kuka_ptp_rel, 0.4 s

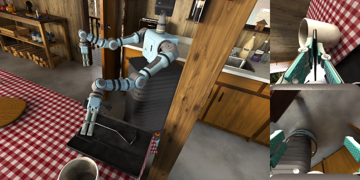R joints 69 0 46 0 -115 0, 553 -212 166, 0 0 -100, 0 -100 0, 120. L joints 56 16 46 -44 -66 -15, 607 535 190, 37 82 -43, 6 -49 -87, 7. Torso joints 290. Camera 600 954 698, -34 -75 -57, -93 35 10

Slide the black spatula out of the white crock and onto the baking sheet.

R: PTP_REL {A1 0.02, A2 0.01, A3 -0.06, A4 0.00, A5 0.04, A6 0.00}
R: GRIP(120.0)
L: PTP_REL {A1 -5.88, A2 -6.10, A3 -0.99, A4 -2.21, A5 -0.55, A6 -6.37}
L: GRIP(0.7)
